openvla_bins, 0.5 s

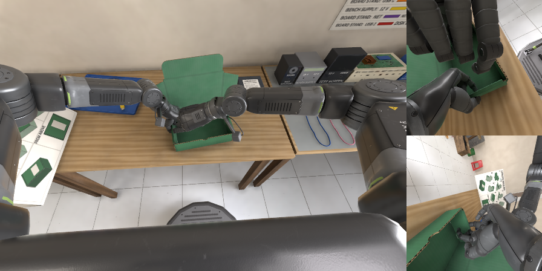R -63 -36 609, -34 6 94, -87 35 -34, 40, tips 15 8 118, 15 83 115, 6 44 74, -10 40 66, -21 39 59. L -126 -22 698, -27 58 77, -90 12 -41, 2, tips 16 -35 123, 19 -57 122, 7 -46 62, -10 -43 56, -22 -42 51. Base. Head -3 58. Camera 1406, 0 -52 -85

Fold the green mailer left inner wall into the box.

101 140 134 131 126 128 72 128 135 120 129 122 124 128 128 128 128 128 128 128 128 128 128 128 128 128 128 128 1 129 128 127 128 127 128 128 128 128 128 128 128 128 128 128 128 128 128 128 128
